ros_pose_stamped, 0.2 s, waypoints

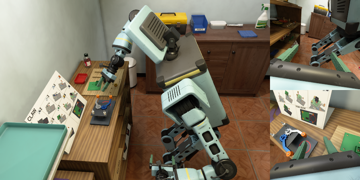R 553 -117 958, 56 45 -69, 60 -80 -3, 57. L 166 287 752, -8 -96 -27, -100 8 1, 110. Base. Camera 260 990 1839, 5 -77 -63, -100 -2 -4
right_pose: {position: {x: 0.5531, y: -0.1167, z: 0.9581}, orientation: {x: -0.875, y: -0.287, z: -0.367, w: 0.136}}
right_gripper: {position: 0.0565}
left_pose: {position: {x: 0.1658, y: 0.2869, z: 0.7524}, orientation: {x: 0.542, y: -0.584, z: 0.405, w: 0.448}}
left_gripper: {position: 0.1100}
base: {forward: 0.0000, left: 0.0000, turn_left: 0.000}

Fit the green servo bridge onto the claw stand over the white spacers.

right_pose: {position: {x: 0.5650, y: -0.1697, z: 0.9474}, orientation: {x: -0.904, y: -0.204, z: -0.364, w: 0.095}}
right_gripper: {position: 0.0635}
left_pose: {position: {x: 0.1657, y: 0.2871, z: 0.7526}, orientation: {x: 0.542, y: -0.584, z: 0.405, w: 0.448}}
